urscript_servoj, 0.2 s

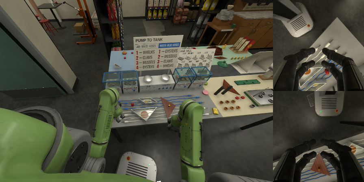R joints -6 -53 81 87 115 153 31, 354 -170 1022, 0 0 -100, 0 100 0, 10, tips 18 -13 146, 18 13 147, -18 13 147, -18 -13 147. L joints 3 -51 72 97 107 163 -17, 335 209 1021, 0 0 -100, 51 86 0, 16, tips 18 16 147, 18 -16 146, -18 -16 146, -18 16 146. Torso joints 824. Base. Camera 109 18 1664, 59 15 -79, 24 -97 0
servoj([-0.0983, -0.9197, 1.4168, 1.5121, 2.0146, 2.6772, 0.5403]) # right
rq_move(235) # right
set_thumb([0.018, -0.013, 0.146]) # right
set_index([0.018, 0.013, 0.147]) # right
set_middle([-0.018, 0.013, 0.147]) # right
set_ring([-0.018, -0.013, 0.147]) # right
servoj([0.0481, -0.8867, 1.2582, 1.6913, 1.8600, 2.8507, -0.2915]) # left
rq_move(223) # left
set_thumb([0.018, 0.016, 0.147]) # left
set_index([0.018, -0.016, 0.146]) # left
set_middle([-0.018, -0.016, 0.146]) # left
set_ring([-0.018, 0.016, 0.146]) # left
set_torso([0.824])
set_base([0.000, 0.000, 0.0000])

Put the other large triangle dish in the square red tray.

servoj([-0.0518, -0.9726, 1.4054, 1.5827, 2.0415, 2.6601, 0.5138]) # right
rq_move(236) # right
set_thumb([0.018, -0.012, 0.147]) # right
set_index([0.018, 0.014, 0.147]) # right
set_middle([-0.018, 0.012, 0.147]) # right
servoj([-0.0051, -0.9353, 1.2591, 1.7521, 1.8364, 2.8610, -0.2547]) # left
set_thumb([0.019, 0.016, 0.146]) # left
set_middle([-0.018, -0.017, 0.146]) # left
set_base([0.014, -0.014, 0.0998])
